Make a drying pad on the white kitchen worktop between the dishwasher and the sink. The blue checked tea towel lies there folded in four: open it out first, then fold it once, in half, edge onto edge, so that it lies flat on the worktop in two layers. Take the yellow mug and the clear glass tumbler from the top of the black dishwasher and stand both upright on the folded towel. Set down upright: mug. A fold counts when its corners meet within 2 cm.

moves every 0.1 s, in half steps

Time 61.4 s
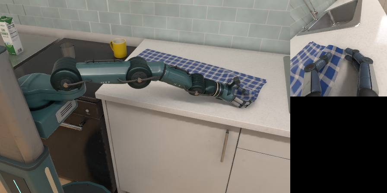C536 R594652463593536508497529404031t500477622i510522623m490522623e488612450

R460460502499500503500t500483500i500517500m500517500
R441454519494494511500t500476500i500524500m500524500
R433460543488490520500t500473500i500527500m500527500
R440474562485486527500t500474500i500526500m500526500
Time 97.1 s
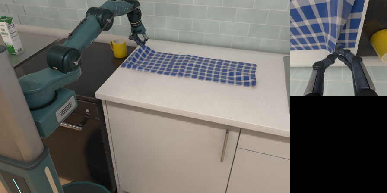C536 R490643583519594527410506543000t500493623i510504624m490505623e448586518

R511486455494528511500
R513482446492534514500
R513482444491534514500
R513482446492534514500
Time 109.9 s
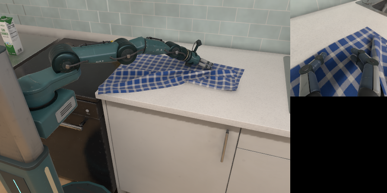C536 R568655539578552534546488412056t500464622i510535623m490535623e473613496

hold
hold
hold
hold
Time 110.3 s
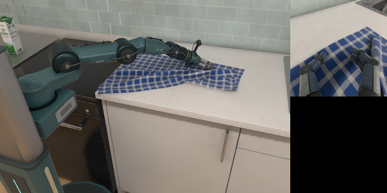C536 R568655539578552534546488412056t500464622i510535623m490535623e473613496

hold
hold
hold
hold
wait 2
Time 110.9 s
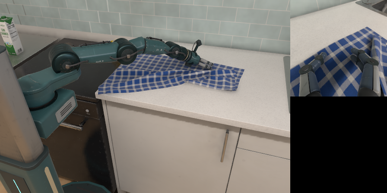C536 R568655539578552533546488412056t500464622i510535623m490535623e473613496

R495478498499500503500t500492499i500507500m500507500
R490456495496500506500t500487499i500510500m500510500e490462506
R473452491492500514500t500490499
R456464485490502525500t500496500
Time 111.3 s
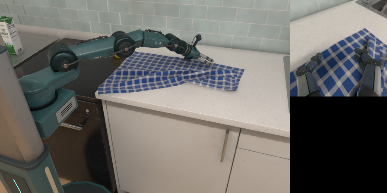C536 R565648538574559531547489412075t500453622i510543623m490543623e471606497

R447478484486502531500
R446488482485500534500t500501501
R448494481487500533500
R449496483487502533500
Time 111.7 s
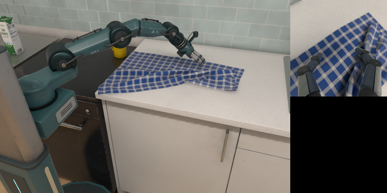C536 R554646535558578525548491413076t500454622i510544623m490544623e468596498

R447496484485502534500
R447496484485502534500
R447504484487502533500
R453518484488500530500
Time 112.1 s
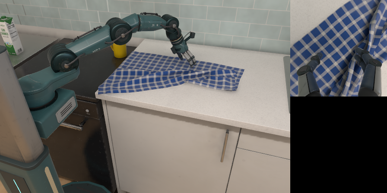C536 R543647532538591515549494413075t500454622i510544623m490544623e469592498

R468534489493500520500
R483544494495500510500
R490540497
R497526497
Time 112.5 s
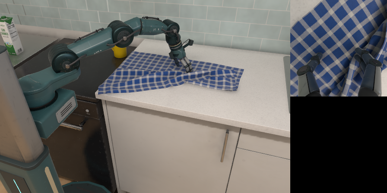C536 R540655531532594513550495413076t500454622i510544623m490545623e470595498

R497512499
R497512499
hold
hold
R510512503502500493500
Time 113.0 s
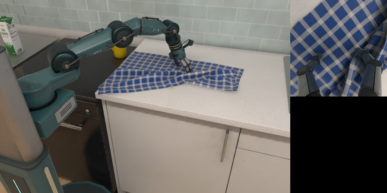C536 R540655531532594513549495413076t500454622i510544623m490545623e470596498

R521512509504500488500
R532512516506498483500t500501500m500499501
R541512517508498477500
R541512517508500477500t500502500
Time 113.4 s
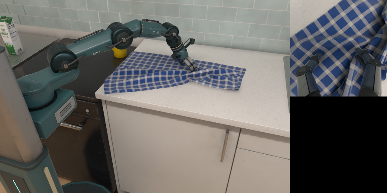C536 R546655534544588519550494413078t500452622i510544623m490546623e470597498

R538512515508500477500
R526512511t500503501m500497501
R512512504t500503501
R506512500499500498500t500503501
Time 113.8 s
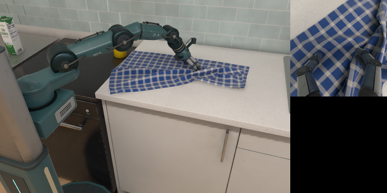C536 R550655536551583523550493413078t500453622i510544623m490546623e470600498

R504512499t500504501m500497501
Rm500496501
hold
hold
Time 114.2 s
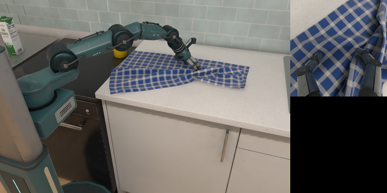C536 R550655536551583523550493413077t500453622i510544623m490546623e470600498

Rt500505501
hold
Rm500496500
Rm500495500
Rt500505501
Rt500506501
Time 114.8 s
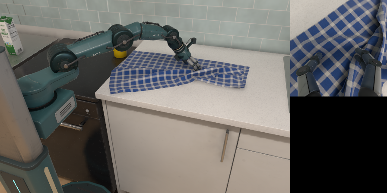C536 R550655536551583523550494414077t500453622i510544623m490545623e470600498

hold
R509512501499500496500
R521512505502500489500
R531512509505498481500
R538512511508496476500
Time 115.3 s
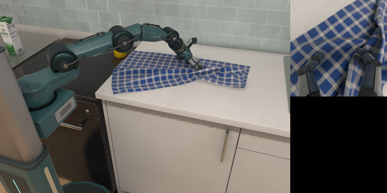C536 R553655537555580525550493414073t500455622i510544623m490542623e471601498

R541512512509496473500
R541512512511496472500m500500501
R537512512509496473500t500502500m500501500
R531512509508498476500t500501500m500502500
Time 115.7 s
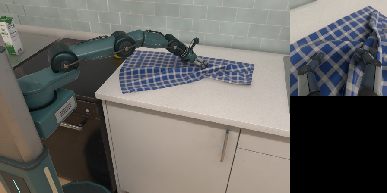C536 R561655540568565534551491415071t500457623i510544623m490542623e472607497

R524512506507498480500t500499500m500502500e506538498
R513510501m500502500
Rt500498500
R500510496m500502500
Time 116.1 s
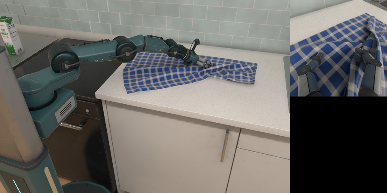C536 R565655542574556538551490415072t500457622i510544623m490544623e472611496

Rt500498500
Rt500497500
hold
R496496495t500507500i500492500m500493500
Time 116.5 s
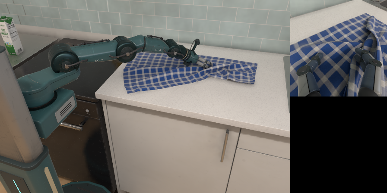C536 R565655541574556538551490415073t500456622i510544623m490544623e472611496

R491472493t500512500i500487500m500489500
R483444483494502502500i500487500m500489500
R472430466492504512500i500488500m500488500
R466438451490508523500t500503500i500490500m500488500
